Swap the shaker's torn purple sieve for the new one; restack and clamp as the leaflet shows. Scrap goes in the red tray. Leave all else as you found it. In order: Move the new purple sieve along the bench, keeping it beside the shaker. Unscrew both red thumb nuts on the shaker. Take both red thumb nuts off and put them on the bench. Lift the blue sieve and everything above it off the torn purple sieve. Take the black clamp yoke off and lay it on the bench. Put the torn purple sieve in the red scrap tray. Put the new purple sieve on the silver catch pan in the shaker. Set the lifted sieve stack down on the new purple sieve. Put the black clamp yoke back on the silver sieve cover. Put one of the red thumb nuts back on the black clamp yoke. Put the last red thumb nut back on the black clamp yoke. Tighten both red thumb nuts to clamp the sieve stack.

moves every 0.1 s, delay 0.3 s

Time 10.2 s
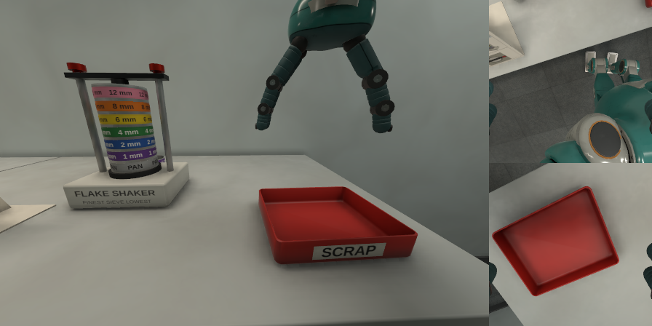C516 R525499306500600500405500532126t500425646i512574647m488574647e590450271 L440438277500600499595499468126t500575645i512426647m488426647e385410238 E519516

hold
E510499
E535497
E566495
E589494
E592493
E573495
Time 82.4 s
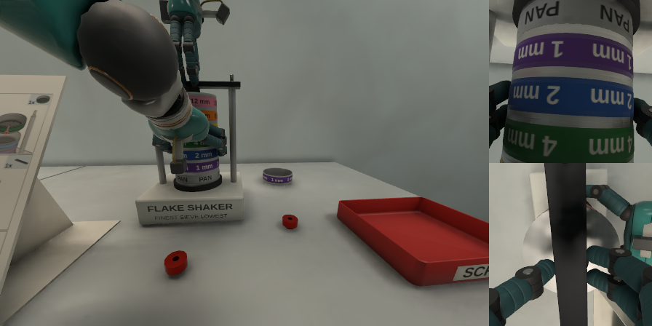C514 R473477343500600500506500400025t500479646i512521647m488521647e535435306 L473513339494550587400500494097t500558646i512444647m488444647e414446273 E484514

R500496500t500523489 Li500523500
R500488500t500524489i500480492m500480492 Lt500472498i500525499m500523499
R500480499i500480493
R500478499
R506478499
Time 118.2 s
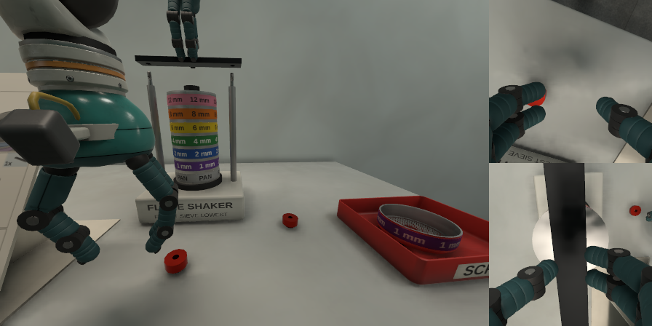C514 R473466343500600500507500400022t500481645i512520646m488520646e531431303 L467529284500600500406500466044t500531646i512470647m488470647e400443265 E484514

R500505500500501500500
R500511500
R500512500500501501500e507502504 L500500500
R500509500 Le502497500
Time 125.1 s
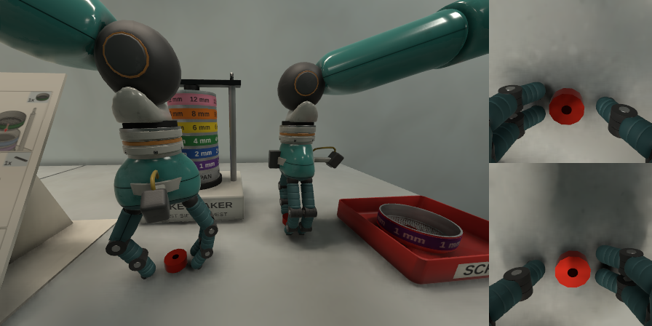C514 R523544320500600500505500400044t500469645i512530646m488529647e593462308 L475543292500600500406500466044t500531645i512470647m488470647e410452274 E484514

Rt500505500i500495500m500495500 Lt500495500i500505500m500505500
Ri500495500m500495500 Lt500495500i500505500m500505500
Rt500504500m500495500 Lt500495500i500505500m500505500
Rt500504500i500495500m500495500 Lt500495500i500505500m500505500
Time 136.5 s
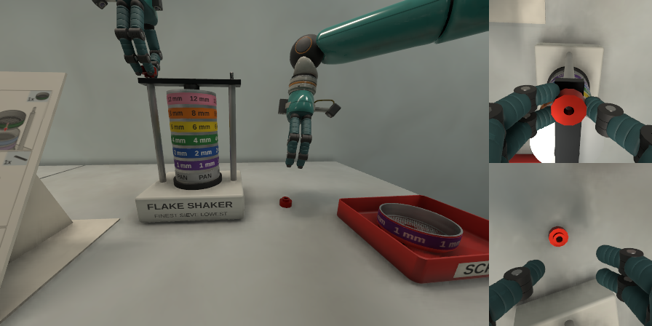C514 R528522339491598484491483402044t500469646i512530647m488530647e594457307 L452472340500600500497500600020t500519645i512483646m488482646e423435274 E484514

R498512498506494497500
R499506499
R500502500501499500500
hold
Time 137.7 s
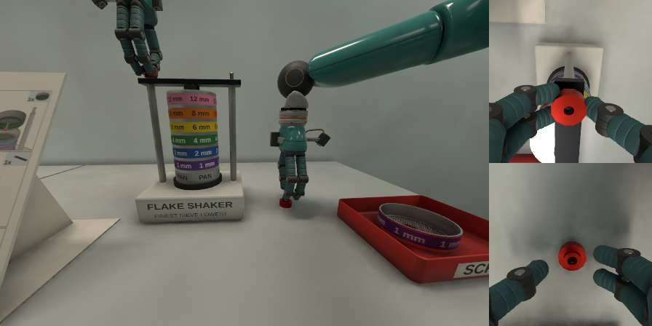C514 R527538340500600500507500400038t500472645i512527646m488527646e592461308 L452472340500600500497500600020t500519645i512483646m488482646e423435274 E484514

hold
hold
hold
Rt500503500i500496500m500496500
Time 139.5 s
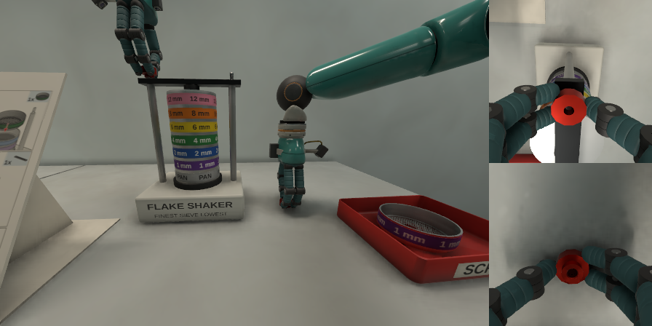C514 R526543340500600500507500400021t500480645i512518646m488519646e591464309 L452472340500600500497500600020t500519645i512483646m488482646e423435274 E484514

R500489500
R500489500
R500490500
R500492500
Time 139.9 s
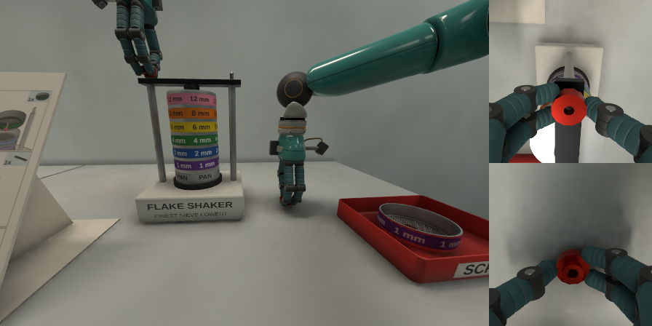C514 R526541340500600500507500400020t500481645i512518646m488519646e591463309 L452472340500600500497500600020t500519645i512483646m488482646e423435274 E484514

R500495500
hold
hold
hold
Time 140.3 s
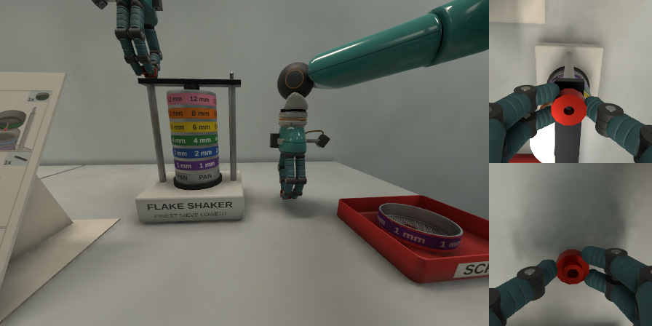C514 R527537340500600500506500400020t500481645i512518646m488519646e592461308 L452472340500600500497500600020t500519645i512483646m488482646e423435274 E484514

R497493497497503501500 Lt500491497i500507498m500507498
R495486494493507503500 Lt500499500i500501500m500501500
R492478491489510505500 Lt500501500i500499500m500499500
R490473489487513506500e500490499 L500499500t500502500i500497500m500497500
R489470487485515506500 L500493500t500503500i500496500m500496500
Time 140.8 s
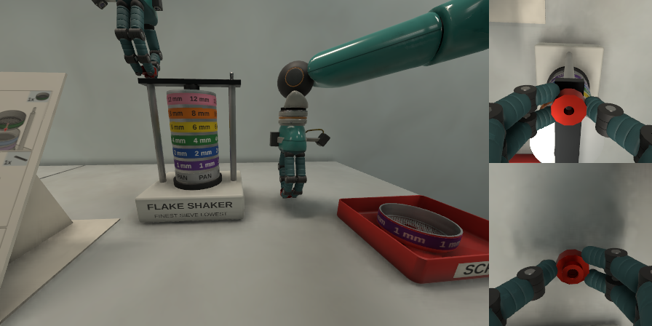C514 R526536339499600498505498400020t500481645i512518646m488519646e592461308 L452472340500600500497500600020t500519645i512483646m488482646e423435274 E484514

R488468487484515507500 L500486500t500508500i500491500m500492500e509489498
R488468486484515508500 L501478499500500499500t500509500i500490500m500491500e511488498
R489468486484516508500 L501474497501499496500e506488498
R489469485483516507500 L505481490502498488500t500503500i500496500
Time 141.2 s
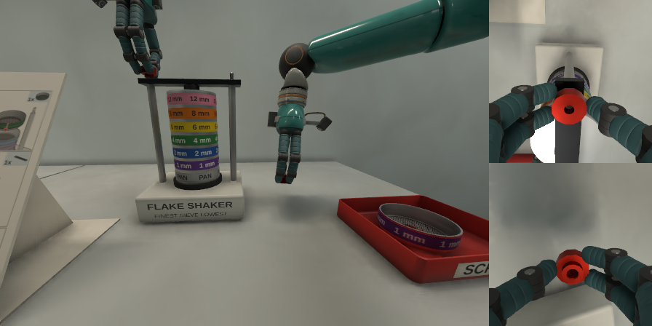C514 R521523333487597478485477404020t500481645i512518646m488519646e592457308 L452470340500600500497500600028t500523646i512479646m488478647e425433273 E484514

R488468485483515507500 L509489482504497479500
R487468485483515507500 L510495476505497473500
R488468485484516507500 L511497475505497471500
R489469485484516508500e512495493 L512498475505496470500e442523472
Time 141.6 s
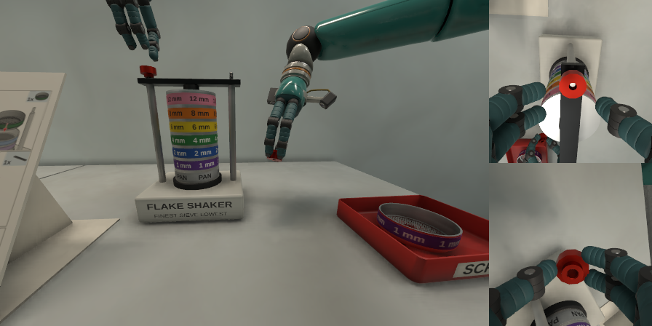C514 R515509326469587461468452418020t500481645i512517646m488519646e594456306 L454461337512599502495498600044t500531646i512470647m488470647e417430269 E484514

R490470485484515508500 L513499474505496470500
R489469485483515508500 L512500474505497470500
R488469485483515507500 L512501475505497471500
R488469485484516507500 L512501475505496471500
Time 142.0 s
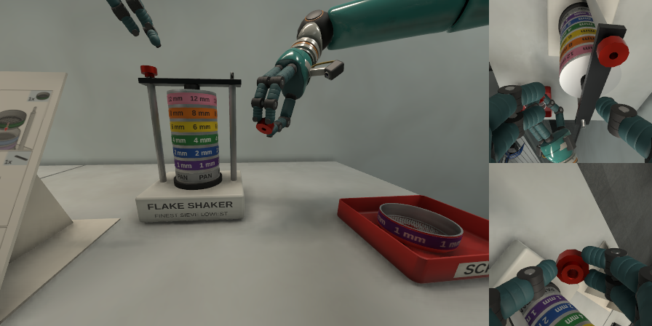C514 R511497321453574453458434438020t500481645i512517646m488519646e598455304 L460460328546588510489494599044t500531646i512470647m488470647e398437261 E484514

R489469484484516508500e517503488 L513501475505496471500e469531465
R489470484484515508500e518508488 L513502475505497471500
R489470484483515508500e516510489 L514504475505497471500e480546472
R488470484483515508500e516510488 L514505476505497471500e486555477
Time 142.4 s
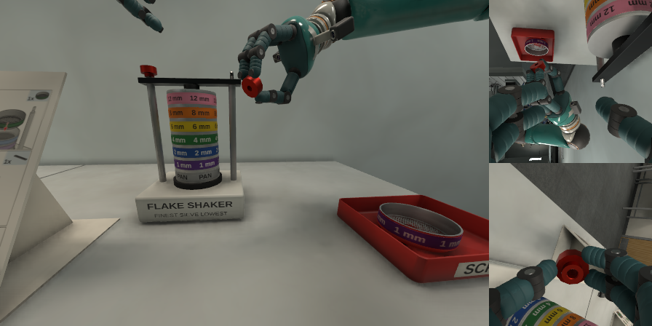C514 R505483314434556450455417467020t500481645i512517646m488519646e604454300 L467460317578560519481494598044t500531646i512470647m488470647e380451247 E484514

R488469484484515508500e515507488 L515504476505497471500e494563481
R490472485485514507500e513507489 L514505478505497473500e502570485
R491475487487513506500e511507491 L512504481504497477500e510571489
R493481490490510505500e507505494 L509503486503498482500e513559492
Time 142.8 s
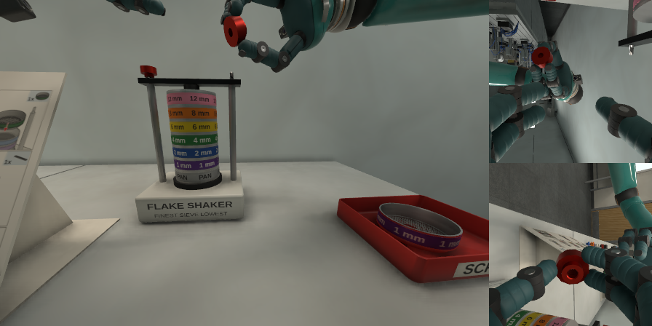C514 R499467306416534458462407502020t500481645i512517646m488519646e613458294 L474460305595516527473497596044t500531646i512470647m488470647e371475233 E484514

R496488493493506503500e504503496 L506501490502499488500e513542495
R498494497 L503501495501499494500
R499498500499501501500
R500500500500500501500
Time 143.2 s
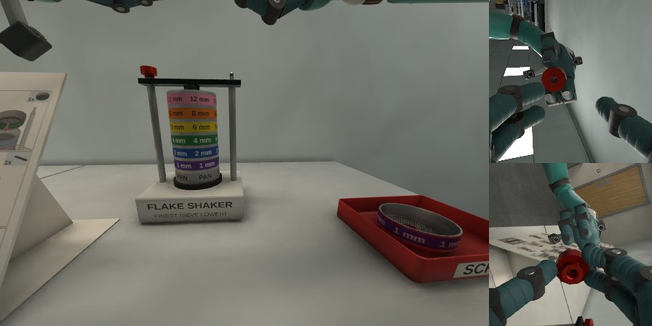C514 R495458302408521468471407522020t500481645i512517646m488519646e616459292 L479460298594487530470501595044t500531646i512470647m488470647e374495230 E484514

R500501500
hold
hold
hold
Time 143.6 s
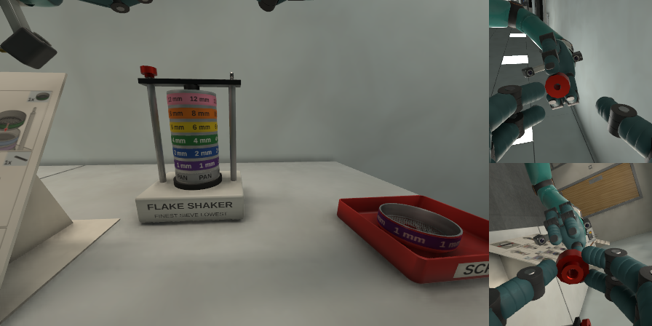C514 R494457301407519470473407526020t500481645i512517646m488519646e617460291 L479460296593481531469502595044t500531646i512470647m488470647e376501229 E484514

L508498499
L516496498
L519495497
L518495498501500500500
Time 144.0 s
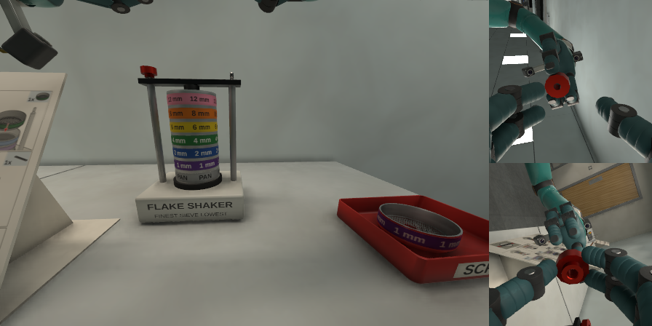C514 R494457301407519469473407525020t500481645i512517646m488519646e617460291 L480460296593481531469502595044t500531646i512470647m488470647e376501229 E484514

L515496500
L512497502
L510498503
L509498503
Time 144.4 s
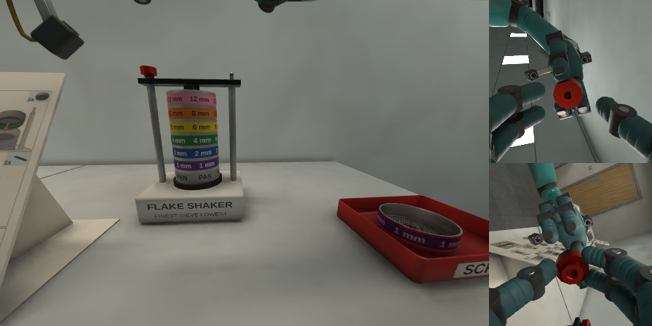C514 R494457301407519469473407525020t500481645i512517646m488519646e617460291 L488458295593481531469501595044t500531646i512470647m488470647e377495235 E484514

L506499502
hold
hold
hold
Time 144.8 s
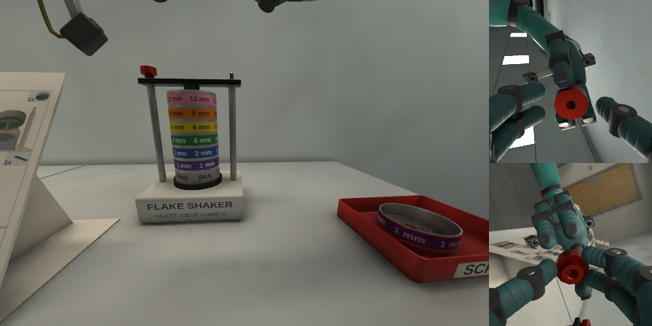C514 R494457301407519469473407525020t500481645i512517646m488519646e617460291 L492457296593481531469501595044t500531646i512470647m488470647e378493239 E484514

L499501500t500495500i500505500m500505500
L499502501
Lt500495500i500505500m500505500
Lt500494500i500505500m500505500
Lt500495500i500505500m500505500
Lt500495500i500505500m500505500
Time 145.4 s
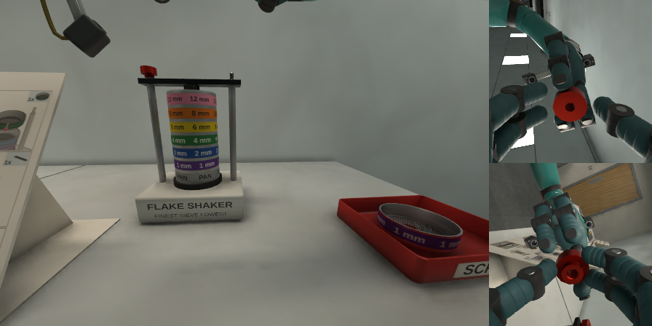C514 R494457301407519469473407525020t500481645i512517646m488519646e617460291 L491458297593481531469501595036t500527646i512474647m488474647e378493239 E484514

Lt500495500i500505500m500505500
Lt500499500i500501500m500505500
Lt500497499i500502499m500502499
Lt500492497i500505498m500505498
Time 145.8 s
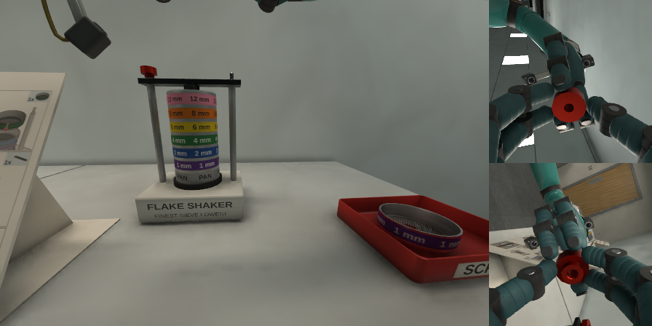C514 R494457301407519469473407525020t500481645i512517646m488519646e617460291 L491458297593481531469501595025t500521646i512479647m488479647e378493239 E484514

Lt500487495i500509497m500508497
Lt500486495i500510497m500510497
Rt500508498i500494499m500493498
Rt500503499i500498499m500498499 Lm500511496
Rt500499500i500501500m500501500
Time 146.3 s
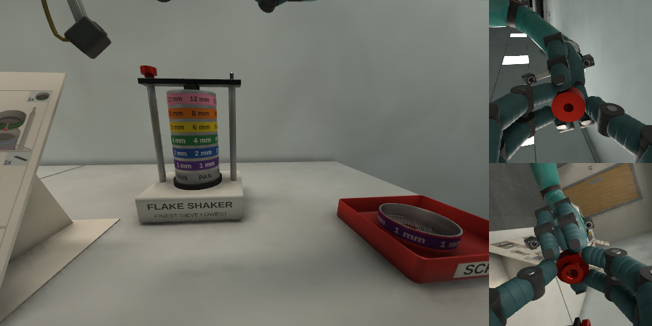C514 R494457301407519469473407525020t500481645i512518646m488519646e617460291 L491458297593481531469501595022t500520645i512481646m488480647e378493239 E484514

Rt500498500i500502500m500502500
Rt500497500i500503500m500503500
Rt500496500i500504500m500504500
Rt500490500i500510500m500509500 Li500508498
Rt500489500
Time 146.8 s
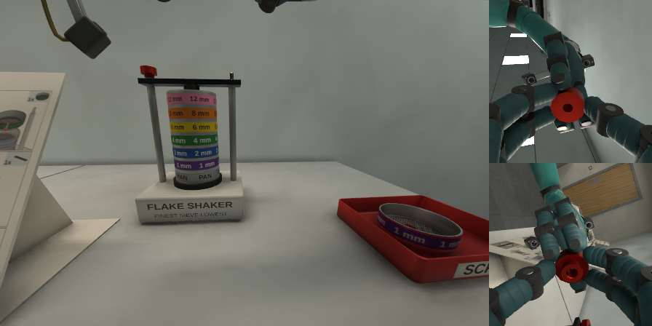C514 R494457301407519469473407525024t500478645i512519646m488520646e617460291 L491458297593481531469501595021t500519645i512481646m488480646e378493239 E484514

Rt500491500 Lt500490496i500506498m500509497
Rt500498500 Lt500492498i500504499m500508498
Rt500501500
Lt500492497
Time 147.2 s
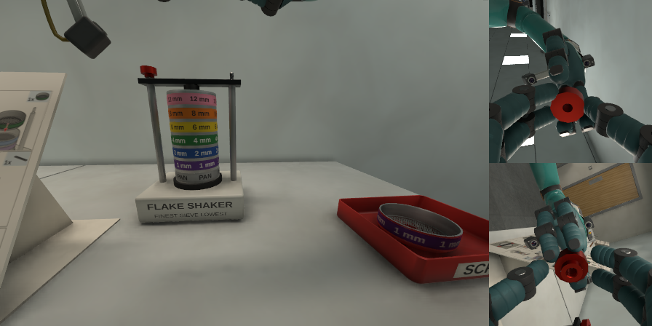C514 R494457301407519469473407525042t500469645i512528646m488528646e617460291 L491458297593481531469501595021t500519645i512482646m488480646e378493239 E484514

hold
hold
R501499500
R507498502
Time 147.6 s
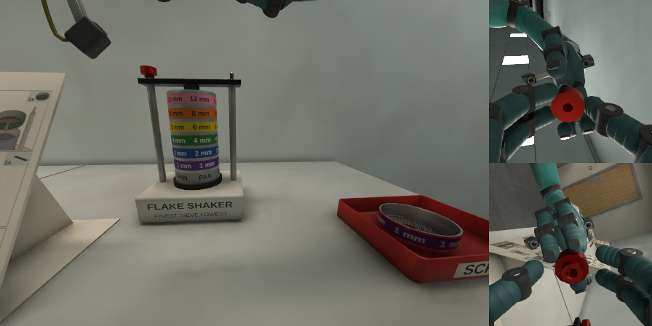C514 R494457301407519469473407525044t500468645i512530646m488530646e617460291 L491458297593481531469501595022t500519645i512481646m488480647e378493239 E484514

R515497505e507505493 L499500499
R523495508e511508489 L491502497
R529497509501499499500e511509488 L484505494499500501500e494507483
R528504509507494497500 L483510493497500507500e486486481
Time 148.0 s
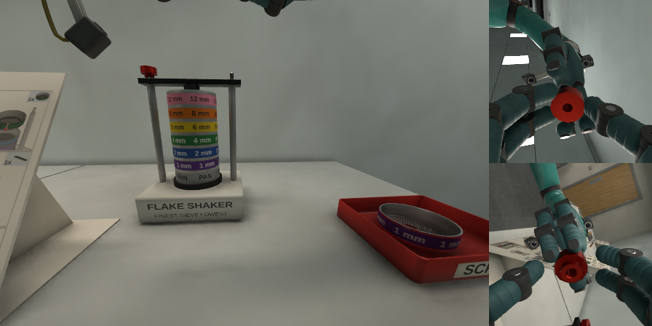C514 R497456302407519469473407525044t500468645i512530646m488530646e618461289 L491458297593481531469501595022t500519645i512481646m488480647e378493239 E484514

R524515508512488495500 L487516495494499515500e481460484
R517522505515484493500 L493519498491499522500e482436490
R512528503517483492500 L497523499489499526500
R510529502519482492500 L498524500488498527500
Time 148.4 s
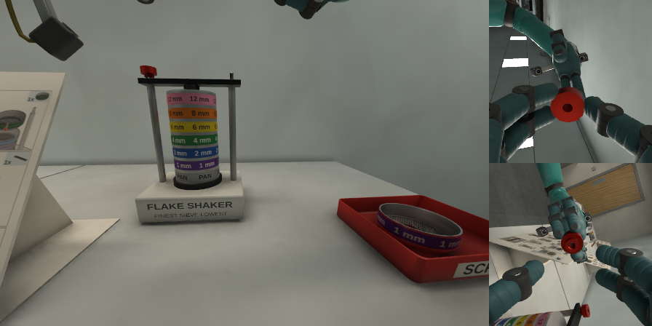C514 R507456305408522467470407521044t500468645i512530646m488530646e621463286 L486460295594486531469502595022t500519645i512481646m488480647e375492233 E484514

R509529502519482491500 L499524500488497528500
R509529502519482491500 L499524500488497529500
R509529501519482491500 L500525500488497529500
R509529501519482491500 L501525501488497528500
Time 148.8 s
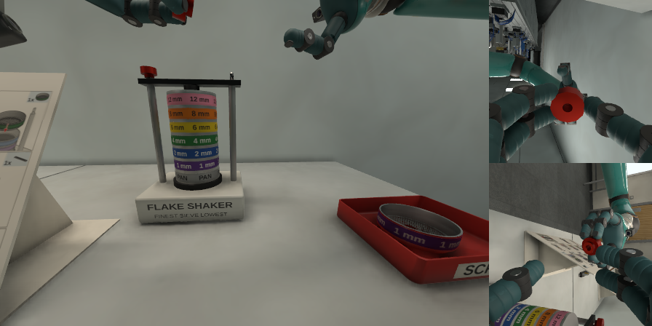C514 R513468306421541454459409489044t500468645i512530646m488530646e617467292 L484471294591525533465504594022t500519645i512481646m488480647e370465231 E484514

R509529501519482491500e489499509 L501526501488497528500e526475534
R510529501519482491500e490498508 L502528500487498529500e531476538
R510529500519482491500e491499507 L503530500488498528500t500491497i500506498m500510496e536480539
R509530500519482491500e494501505 L504539501488497526500t500489496i500507498m500511496e539489539
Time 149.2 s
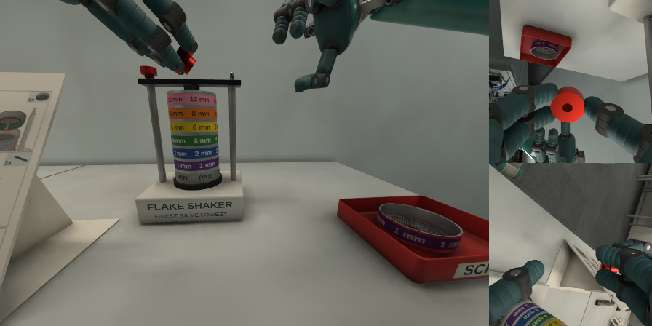C514 R518481307442564450456423453044t500468645i512530646m488530646e610469297 L482484294570565529459503591022t500519645i512481646m488480647e376450240 E484514

R509529500519482491500 L505547502489497523500t500492498i500505499m500509497e540499539
R509529500518482491500 L506552502491497518500e538508535
R509529500519482492500 L507554502492497515500t500492497e533513530
R510529499519482492500 L507553502493497513500
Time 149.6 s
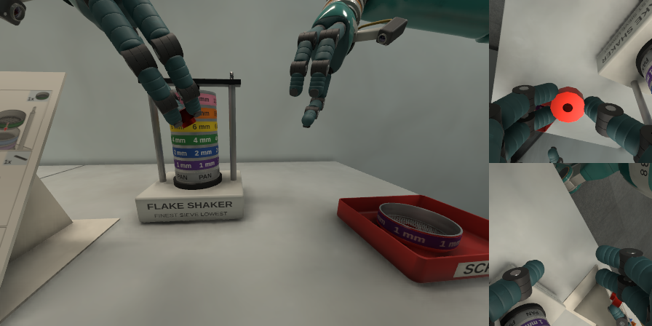C514 R523495307467585460466449421044t500468645i512530646m488530646e606469301 L482501295532593516454501589021t500519645i512482646m488480646e395442261 E484514

R510529499519482492500 L507552502494498512500
R509529499517484492500 L506546502495498509500
R508525499515486493500 L504536501496498507500
R506519499512489494500 L503525501498499505500
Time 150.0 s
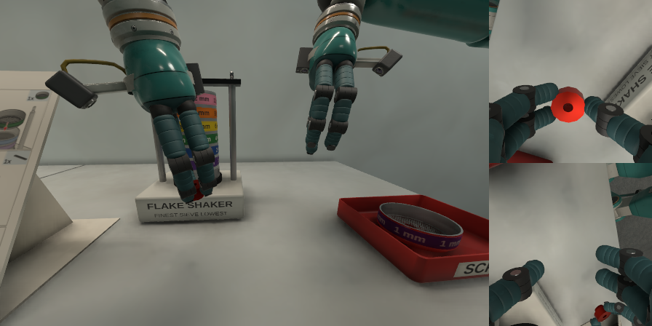C514 R528508308487597479486477404044t500468645i512530646m488530646e605470301 L484523296510599505451500587022t500520645i512481646m488480646e409450273 E484514

R504513499508492496500 L501516500499500502500
R502507500504496498500 L500512500e504504502
L500511500500500500500
L501510500
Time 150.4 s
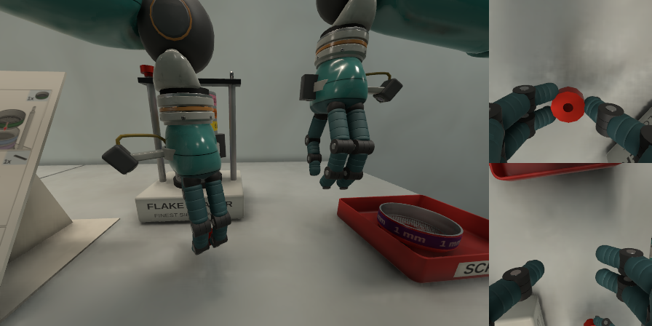C514 R531517308498600496503496400044t500468645i512530646m488530646e605472301 L485536296500600501449500586022t500520645i512481646m488480646e415456277 E484514

L500510500
hold
hold
Lt500490497i500505498m500509497
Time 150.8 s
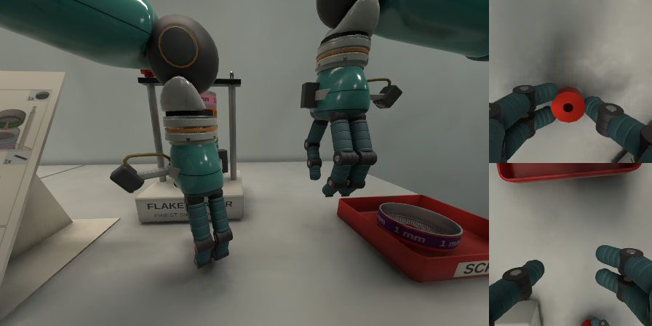C514 R532519308500600500506500400044t500468645i512530646m488530646e605473301 L485542296500600500449500586022t500520645i512481646m488480646e417458278 E484514

R500500500 Lt500489497i500506498m500510497
Lt500491497i500505498m500508497
Lt500497499i500501500m500503499
Lt500501500i500499500m500499500
L500500500t500502500i500498500m500498500
L500498500t500503500i500496500m500497500
L500488500t500504500i500495500m500496500
L499475500500498500500t500509500i500490500m500491500
L497463500500489500500m500493500
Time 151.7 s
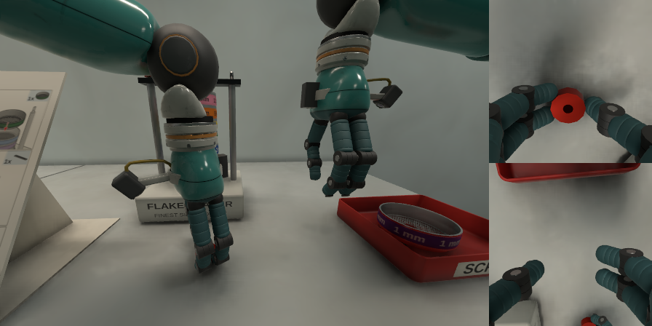C514 R532519308500600500506500400044t500468645i512530646m488530646e605473301 L485542296500600500449500586025t500522645i512480646m488478646e417458278 E484514

L496454500499478500500e493472492
L492450500499467499500e493466489
L490450500499458499500e491465486
L490450500499454499500e491467485
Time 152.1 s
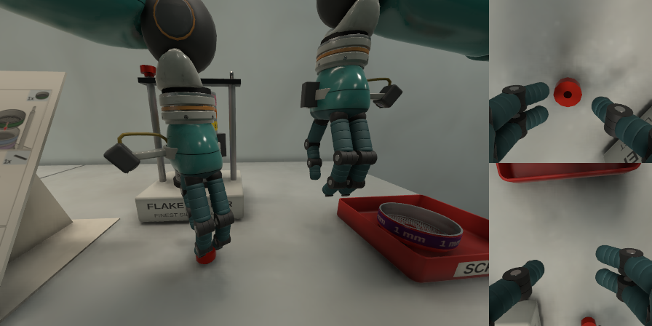C514 R532519308500600500506500400044t500468645i512530646m488530646e605472301 L484530296500600501439499580042t500530645i512471646m488471646e414450275 E484514

L489449500498453500500e493469485
L489451500498454500500e495471484
L490449501499454499500e496467481
L489453500498453499500e496471481
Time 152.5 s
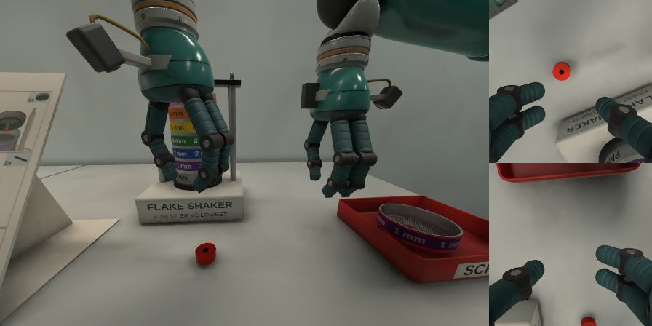C514 R532519308500600500506500400044t500468645i512530646m488530646e605473301 L480509296500600501404500529044t500531645i512470646m488470646e410436269 E484514

L489450501499454499500e500470481
L490461504498454500500e502477485
L490467508498453500500e504481488
L491475512499454500500e505484490
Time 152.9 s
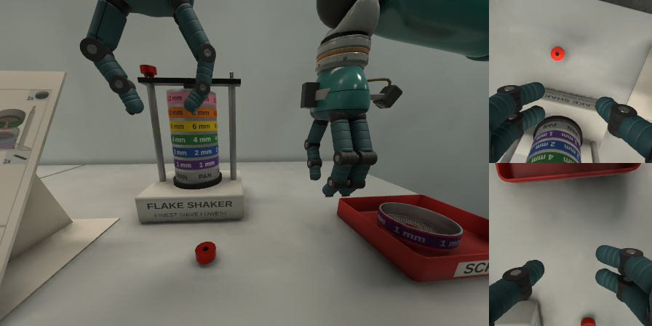C514 R532519308500600500506500400044t500468645i512530646m488530646e605473301 L476487297500600501408501461044t500531645i512470646m488470646e409422260 E484514

R499500500 L491479514499453499500e506486492
R494501498 L491481514499454499500e508487494
R488503497 L491480515499454500500e509487494
R481505496 L491481515499453500500e511488495
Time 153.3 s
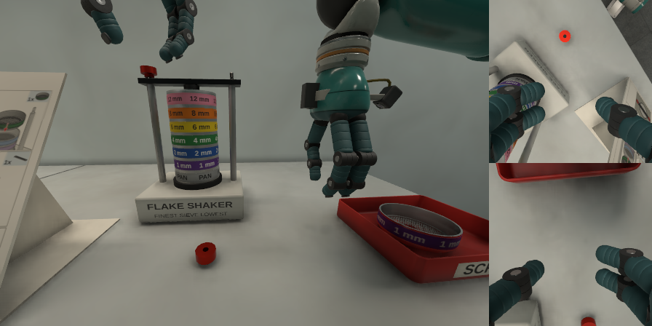C514 R532519308500600500506500400044t500468645i512530646m488530646e605473301 L471474301500600500455500411044t500531645i512470646m488470646e411415256 E484514

R475506495 L491481515499454500500e511490497
R470507494 L491482515499454499500e507497501
R467507494 L490485517499453499500
R466509493e467500513 L488493523499454500500
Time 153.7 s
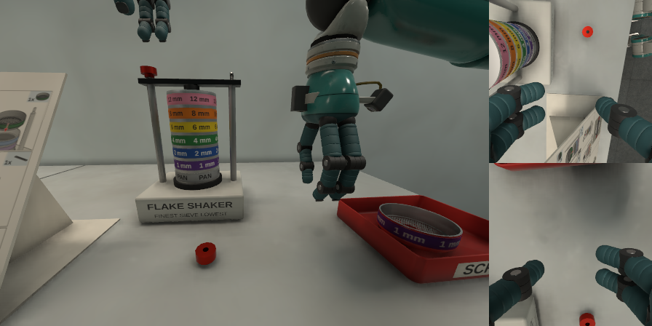C514 R527520307500600500506500400044t500468645i512530646m488530646e600475304 L468466306500600500515500401044t500531645i512470646m488470646e414411254 E484514

R467508493e468494511 L487497528500454500500
R467508493 L486500530500454500500
R466509493 L485502530499454499500
R466507493 L485502530499454499500
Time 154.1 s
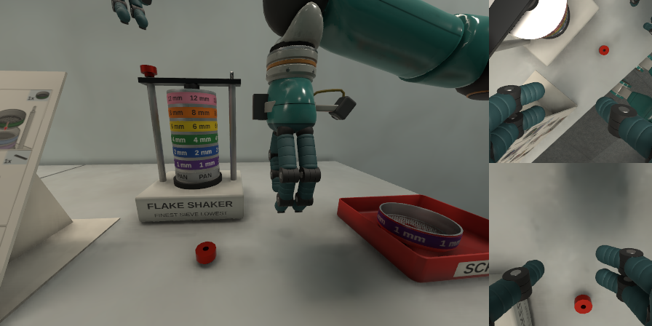C514 R511524304500600500506500400044t500468645i512530646m488530646e582477311 L463460316500600500580500440044t500531645i512470646m488470646e420410256 E484514

R468507493 L486503530499454500500
R473506494 L487502528500456500500e522510515
R477506495 L488502526500460500500e522512515
R484504496 L491501519500471500500
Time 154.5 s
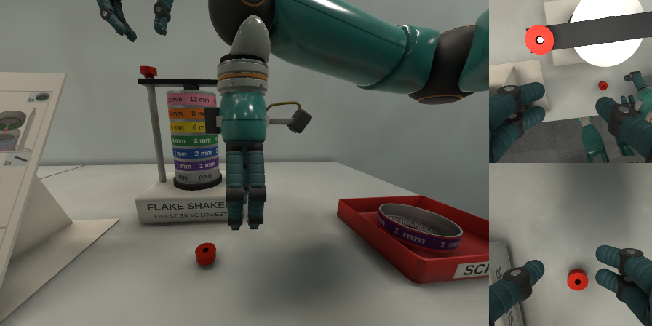C514 R499527301500600499506499400044t500468645i512530646m488530646e571480314 L458460327501600500600499497044t500531645i512470646m488470646e425412261 E484514

R489502498 L494501513500481500500
L497501506500490500500
L499500502
hold
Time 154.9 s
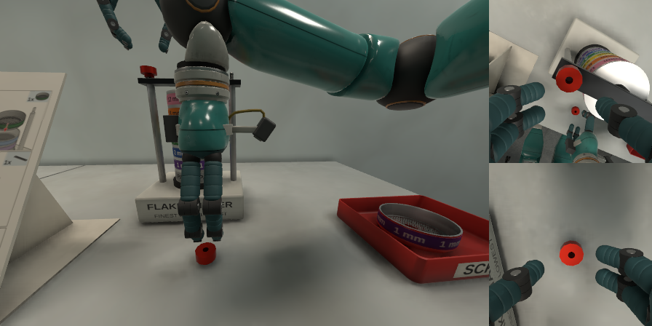C514 R489529299500600500506500400044t500468645i512530646m488530646e560482314 L453461338500600500586500551044t500531645i512470646m488470646e433418267 E484514

hold
R499510501t500504500i500497500m500497500 L500508500t500496500i500504500m500504500
R499520502t500503500i500498500m500498500 L501516501t500497499i500501500m500501500
R499523501i500498500m500498500 L500520501t500493498i500505499m500505499
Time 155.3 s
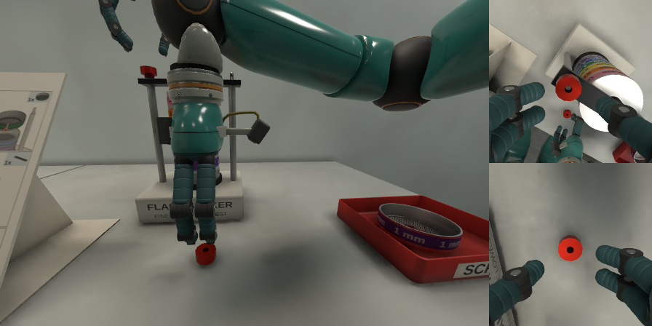C514 R487530299500600500506500400044t500468645i512530646m488530646e559482314 L452461340500600500581500558044t500531645i512470646m488470646e435419269 E484514

R500521500t500503500i500498500m500497500 L500518500t500499500i500501500m500501500
R500518500t500507498i500494499m500494499 L500516500t500495500i500504500m500504500
R500515500t500502500i500498500m500498500 L500512500t500502501i500501501m500501501
R500509500t500498500i500501500m500501500 L500507500t500497500i500503500m500503500
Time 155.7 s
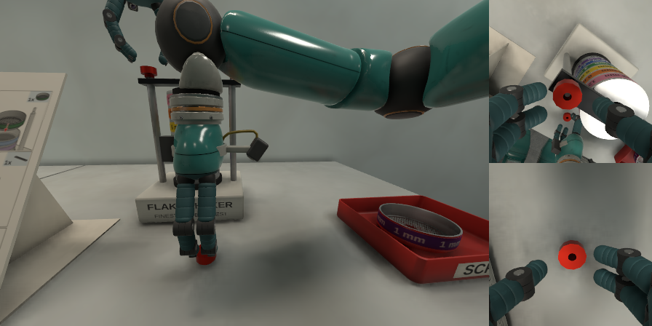C514 R487538299500600500506500400039t500471645i512528646m488528646e560487313 L452468340500600500581500558036t500526644i512473646m488473646e431420268 E484514

Lt500503500i500499500m500499500
Rt500498501 Lt500502500i500499500m500499500
R500500500
Rt500503500i500497500m500497500
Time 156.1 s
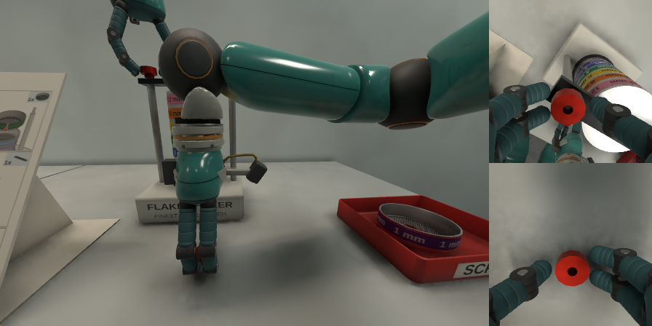C514 R487543299500600500506500400034t500474645i512525646m488525646e560489313 L452472340500600500581500558033t500525645i512475646m488475646e430421268 E484514

Rt500505500i500496500m500496500
Rt500505500m500496500
Rt500505500i500496500m500496500
Rt500505500i500496500m500496500
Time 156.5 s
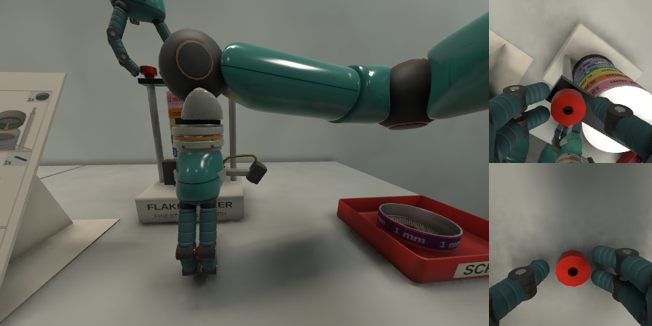C514 R487543299500600500506500400033t500474645i512525646m488524646e560489313 L452472340500600500581500558036t500527645i512474646m488474646e430421268 E484514

Rt500505500i500496500m500496500
Rt500499500i500496500m500501500
Rt500499500i500499500m500501500
Rt500507498i500497499m500495499
